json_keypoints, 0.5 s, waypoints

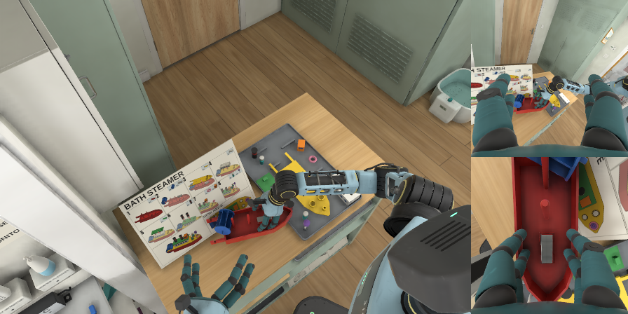R 440 -219 94, 26 18 -95, 63 -78 2, 61, tips 19 -43 137, 19 34 138, -19 33 139, -19 -42 138. L 416 73 493, 25 -95 -18, -87 -30 38, 112, tips 19 66 131, 19 -66 131, -19 -66 131, -19 66 131. Base. Camera 254 215 1241, 28 -45 -85, -89 -45 -6
{"right": {"points": [409.5, -240.8, 208.3, 415.0, -187.1, 93.7, 465.9, -250.3, 95.3], "thumb": [19.4, -42.9, 137.1], "index": [18.6, 34.5, 138.1], "middle": [-18.6, 32.5, 138.6], "ring": [-18.6, -42.4, 138.2]}, "left": {"points": [385.7, 187.3, 515.0, 358.0, 53.3, 518.4, 473.2, 92.9, 468.4], "thumb": [18.6, 66.1, 131.0], "index": [18.6, -66.2, 131.0], "middle": [-18.6, -66.2, 131.0], "ring": [-18.6, 66.2, 131.0]}, "base": [0.0, 0.0, 0.000]}

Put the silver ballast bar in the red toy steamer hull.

{"right": {"points": [383.3, -294.1, 210.2, 391.6, -226.9, 91.2, 428.3, -353.3, 95.2], "thumb": [21.4, -95.8, 112.1], "index": [18.6, 103.3, 102.2], "middle": [-18.6, 103.5, 102.4], "ring": [-18.6, -103.7, 102.3]}, "left": {"points": [385.4, 187.4, 514.9, 357.8, 53.4, 518.2, 472.9, 93.1, 468.2]}, "base": [0.0, -0.2, 0.000]}
